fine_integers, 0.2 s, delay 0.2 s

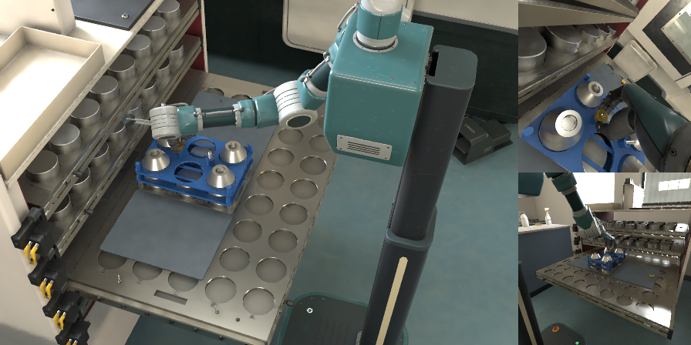R 547 -155 142, 1 -5 -100, 12 -99 5, 20, tips 15 30 124, 23 65 125, 6 64 125, -10 43 56, -22 42 51. Base. Camera -23 999 1394, 19 -66 -73, -96 -29 1
54654,-15527,14168,30823,1844,40,1994,1521,2983,12412,2347,6547,12508,566,6407,12492,-1012,4259,5576,-2180,4151,5115,0,0,0

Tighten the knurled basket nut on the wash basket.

54824,-15475,14405,30551,4687,116,2222,1519,2801,12420,2349,6699,12540,557,6588,12523,-1062,4219,5605,-2134,4129,5140,3,6,2
